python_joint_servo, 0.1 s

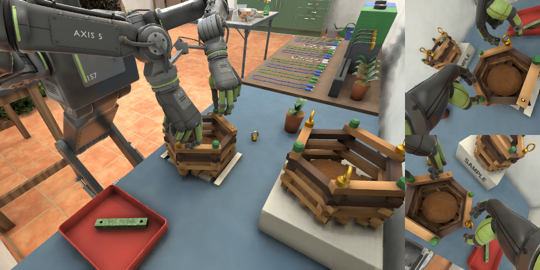R joints 121 25 -118 100 101 -66 64, 466 -71 150, -35 -5 -94, 93 10 -35, 50, tips 15 14 124, 23 79 125, 6 79 125, -10 40 66, -21 39 59. L joints 110 45 -107 113 80 -52 40, 482 104 148, -1 -1 -100, -83 56 1, 34, tips 15 -23 124, 24 -71 125, 7 -71 125, -10 -40 66, -21 -39 60. Torso joints 392. Base. Camera 758 -379 482, -45 64 -62, 83 56 -3
right.servo_j([2.113, 0.429, -2.051, 1.742, 1.758, -1.151, 1.109])
right.gripper.move(0.050)
right.move_thumb(0.015, 0.014, 0.124)
right.move_index(0.023, 0.079, 0.125)
right.move_middle(0.006, 0.079, 0.125)
right.move_ring(-0.010, 0.040, 0.066)
right.move_little(-0.021, 0.039, 0.059)
left.servo_j([1.925, 0.790, -1.863, 1.969, 1.405, -0.905, 0.689])
left.gripper.move(0.034)
left.move_thumb(0.015, -0.023, 0.124)
left.move_index(0.024, -0.071, 0.125)
left.move_middle(0.007, -0.071, 0.125)
left.move_ring(-0.010, -0.040, 0.066)
left.move_little(-0.021, -0.039, 0.060)
torso.move(0.392)
base.move(0.000, 0.000, 0.000)

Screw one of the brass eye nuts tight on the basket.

right.servo_j([2.036, 0.477, -1.965, 1.708, 1.805, -1.113, 0.542])
right.move_thumb(0.015, 0.015, 0.124)
right.move_middle(0.006, 0.080, 0.125)
left.servo_j([1.912, 0.793, -1.873, 1.978, 1.375, -0.890, 0.706])
left.gripper.move(0.031)
left.move_thumb(0.016, -0.026, 0.124)
left.move_middle(0.007, -0.072, 0.125)
left.move_ring(-0.010, -0.040, 0.065)
